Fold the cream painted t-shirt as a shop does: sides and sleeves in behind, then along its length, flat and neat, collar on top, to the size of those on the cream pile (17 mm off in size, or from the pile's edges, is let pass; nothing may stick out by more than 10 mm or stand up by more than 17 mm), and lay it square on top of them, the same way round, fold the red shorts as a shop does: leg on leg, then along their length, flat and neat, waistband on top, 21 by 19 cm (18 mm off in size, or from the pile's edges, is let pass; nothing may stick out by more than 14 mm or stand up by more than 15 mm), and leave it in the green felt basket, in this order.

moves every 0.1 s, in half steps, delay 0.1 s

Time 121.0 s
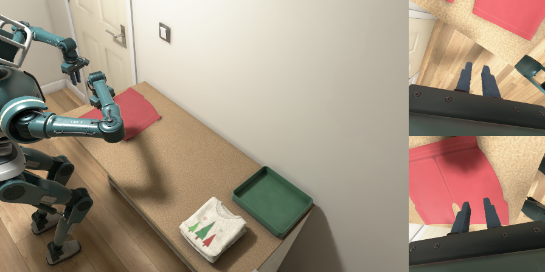C542 R403738546501598520448517417030e433692466 L350738601500600500457500410020e282685633

R559530525491502500500 L551530499500508500540
R565532525491502500500 L555534499500508500540
R567536526491502500500 L558536498500508500540
R571536528491504500500 L558536498500508500532
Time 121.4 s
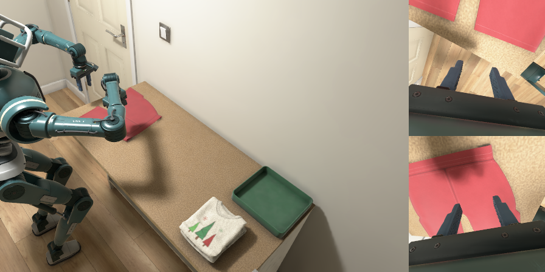C542 R416745551500599513446511416059e433695471 L361744601500600500452500412056e293687632

R569534527489504500500 L560536499501508498500
R565534525489502500500 L555534499499508497500
R562532524491502500500 L551532499501506498500
R554526522494502499500 L547528499500506500500
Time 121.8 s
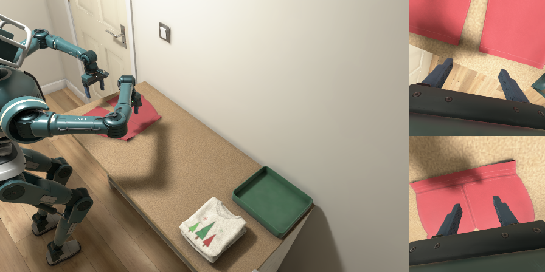C542 R431753557500600505444504417059e433698479 L374752601500600500447500415088e305691630

R545522518494502499500 L538522498500506500500
R526514510 L521512498
L506504501
hold
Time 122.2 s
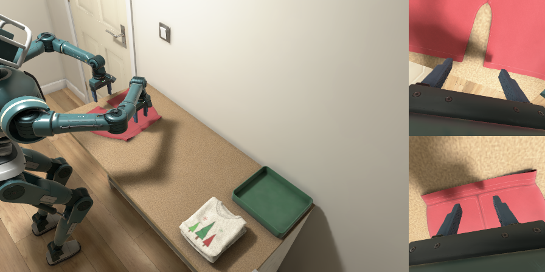C542 R441758561500600500443499418059e431699486 L381757601499600500444500417088e312694627

hold
R502512501 L502514501
R503528499 L502528501
R503538497 L502538501
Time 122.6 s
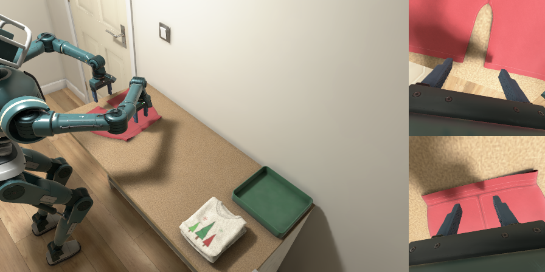C542 R441759561500600500443500418059e431700486 L382758601500600500444500417088e312694627

R503538497 L501538503
R501534498 L503536503
R500532500 L502532501
R500528500 L500528500
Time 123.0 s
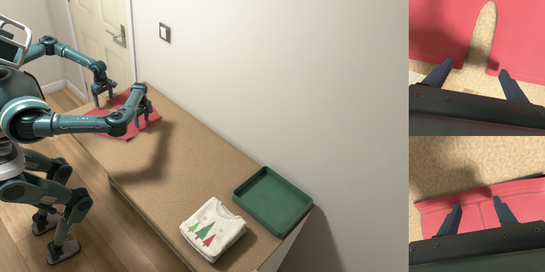C542 R441767560500600500443500418059e431703486 L382766602500600500443500418088e313698626

R500524500 L500522500
R500518500 L500516500
R501512498 L500512500
R501506498
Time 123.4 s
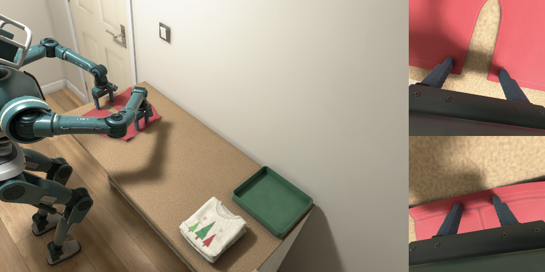C542 R441772560500600500443500418059e431706486 L382771602500600500443500418088e313701626

hold
hold
R500506500500500500490 L500504500500500500490
R500506500500500500490 L500504500500500500490
R501506498500500500490 L500504500500500500490
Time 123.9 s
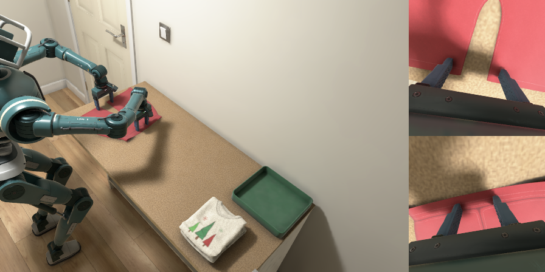C542 R441772560500600500443500418057e431706486 L382771602500600500443500418084e313701626

R501506498500500500490 L500504500500500500490
R501506498500500500490 L500504500500500500490
R500506500500500500490 L500504500500500500490
R500506500500500500490 L499504502500500500490
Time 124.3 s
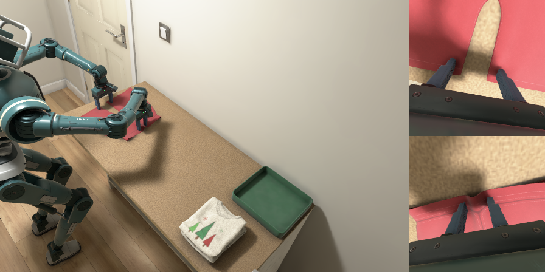C542 R441772560500600500444500417039e431706486 L382771601500600500443500418074e313701626

R502506501500500500490 L499504502500500500490
R502506501500500500490 L499504502499500502490
R501506498498500499490 L499504502499500502490
R501506498498500499490 L500504500500500500490
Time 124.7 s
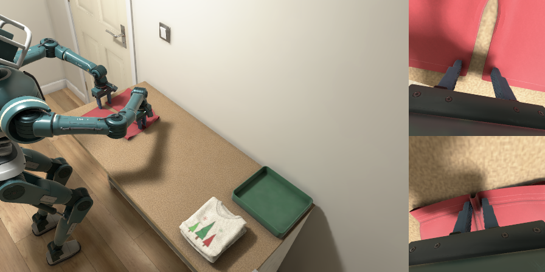C542 R441772560500600501444501417020e431706486 L382771601500600500443500418056e313701626

R501506498500500500493 L500504500500500500490
R501506498500500500494 L499504502500500500490
L499504502500500500490
L499504502500500500490
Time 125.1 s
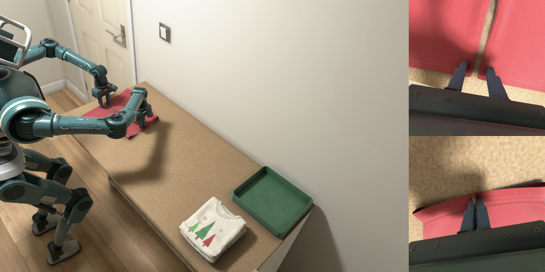C542 R441772560500600501444501417004e431706486 L382771601500600500443500418037e313701626

L500504500499498502490
L500504500499498502490
L498504499500500500490
L497504501500500500491
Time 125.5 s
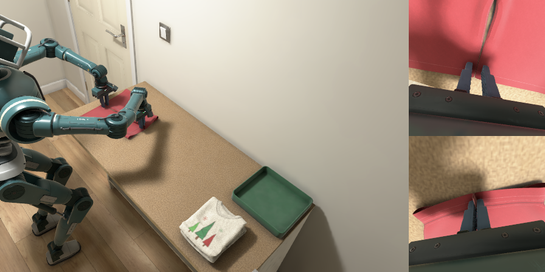C542 R441772560500600501444501417004e431706486 L382771602500600500444500417018e313701626

L499504502500500500494
hold
L500504500499500502495
hold
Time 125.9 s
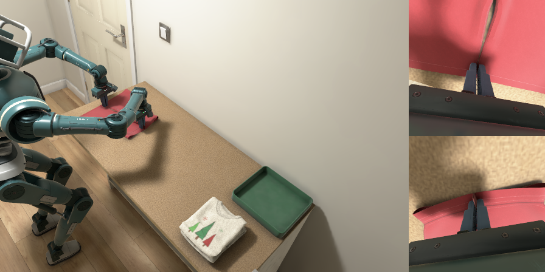C542 R441772560500600501444501417004e431706486 L382771601501600500444500417004e313701626

hold
hold
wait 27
R500506496500500500540 L496504498500500500540e500494500
R497506492500500500540 L495504496500500500540
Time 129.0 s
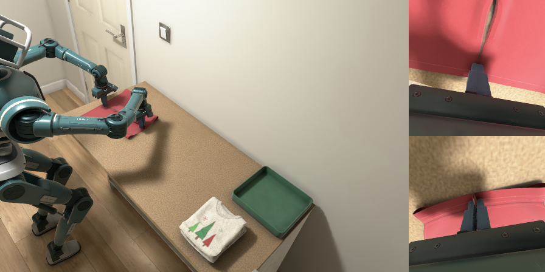C542 R441772560500600501444501417004e431706486 L382772601500600499444500417000e313701626

R495506491497502501540 L494504493500500500540
R495506491497502501540 L494504493500500500539
R495506491500500500539 L494504493
R495506491 L494504493
